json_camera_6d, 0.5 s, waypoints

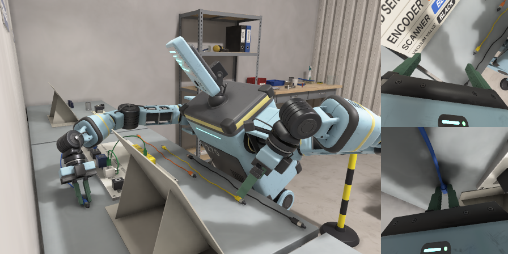R -356 246 897, 33 92 -21, 80 -15 58, 16. L 157 143 688, -39 78 49, 55 -23 80, 110. Base. Camera 1354, 1 -96 -27
{"right": {"position": [-0.356, 0.246, 0.897], "rotation": [-0.502, 0.357, 0.788, 0.800, -0.154, 0.580], "gripper": 0.016}, "left": {"position": [0.157, 0.143, 0.688], "rotation": [-0.736, -0.586, 0.339, 0.550, -0.225, 0.804], "gripper": 0.110}, "base": [0.000, 0.000, 0.000]}

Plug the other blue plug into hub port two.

{"right": {"position": [-0.352, 0.177, 0.886], "rotation": [-0.611, 0.356, 0.707, 0.733, -0.082, 0.675], "gripper": 0.000}, "left": {"position": [0.158, 0.143, 0.688], "rotation": [-0.732, -0.596, 0.331, 0.548, -0.225, 0.805], "gripper": 0.110}, "base": [0.000, 0.000, 0.000]}
